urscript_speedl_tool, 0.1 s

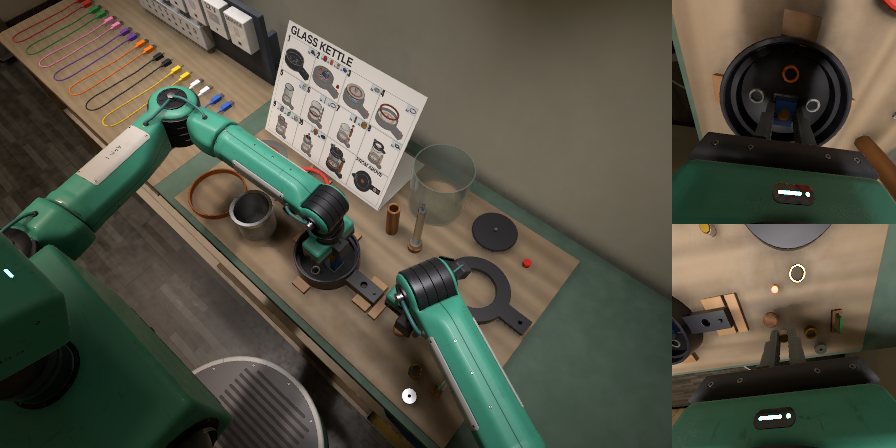R 101 816 249, 0 100 0, 73 0 -68, 13. L -60 880 432, 0 100 0, 69 0 73, 27. Base. Camera 916, -5 86 51, 100 6 0

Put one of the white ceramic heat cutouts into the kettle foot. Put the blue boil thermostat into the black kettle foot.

speedl(in_tool([0.000, 0.000, 0.000, 0.00, 0.00, 0.00]), a=5) # right
rq_move(255) # right
speedl(in_tool([-0.007, -0.001, 0.018, 0.00, 0.00, 0.00]), a=5) # left
rq_move(254) # left
set_base([0.000, 0.000, 0.00])
